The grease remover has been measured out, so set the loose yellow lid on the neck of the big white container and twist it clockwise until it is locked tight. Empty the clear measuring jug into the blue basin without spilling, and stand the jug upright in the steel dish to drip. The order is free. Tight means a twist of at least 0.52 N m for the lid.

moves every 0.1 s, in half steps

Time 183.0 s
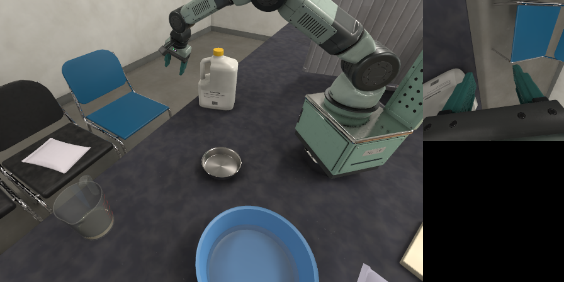C543 R456607473470590531411462525063e537521416

R363574353547394515500
R374568331548396517500
R388562315549400519500
R407552302549404523500
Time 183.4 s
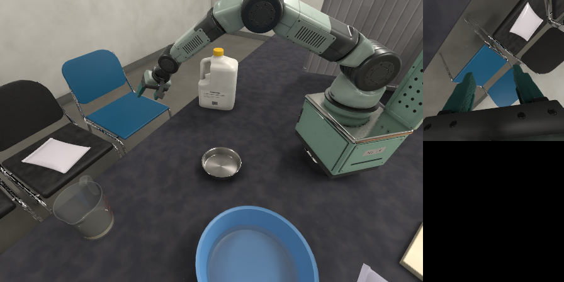C543 R430621441439575525426458448063e531532406

R426548290546408528500e481550443
R447538293543418532500e487548447
R467528299542428533500e488546451
R484520314538436534500e492542456
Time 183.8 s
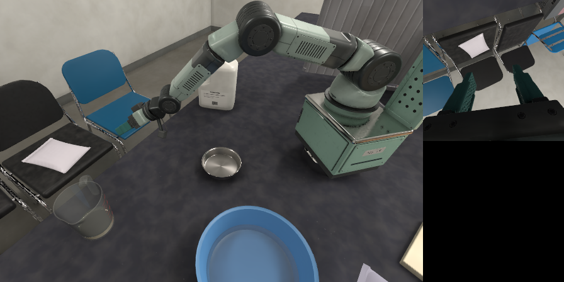C543 R418629399417555503478472406063e528542394

R498514328532444535500e494540459
R509508354526454532500e496534465
R513504375522464528500e499530470
R515504396519472525500e499526477
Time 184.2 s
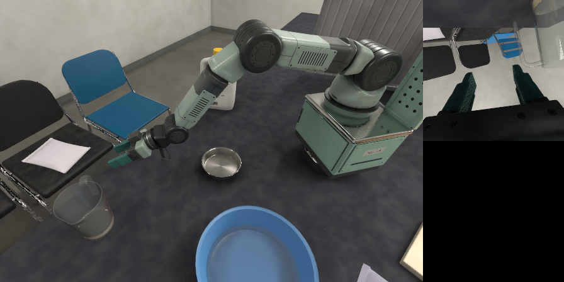C543 R420632367409537482516492402063e527549386

R513500427512480519500e499518483
R512502450507486512500e500514489
R504498479
hold
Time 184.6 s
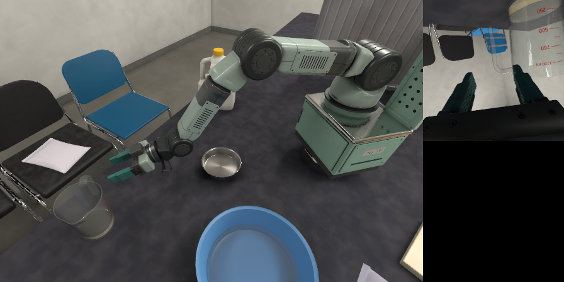C543 R422632356408530475526500403063e527552384

hold
hold
R497502499500500500469
R495504498
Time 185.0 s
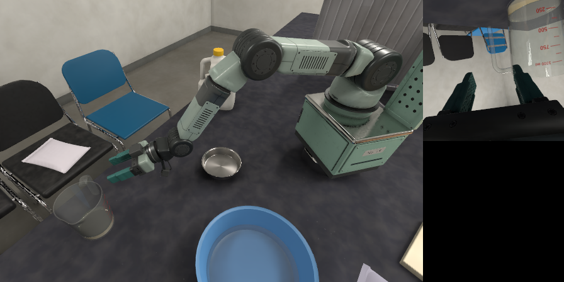C543 R421632356408530475526500403062e527552384

R490506498
R486510497500498500500
R483514496
R478514494
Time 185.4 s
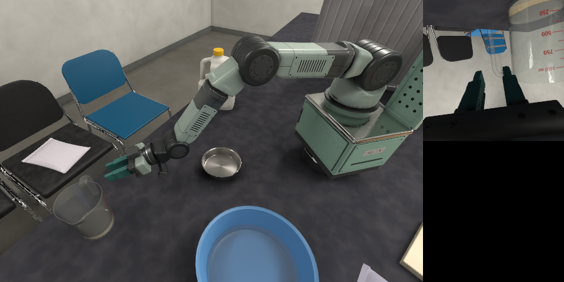C543 R418634355408530474527500404032e527556384

R474514494
R471514493499500498500
R469514493
R470512491
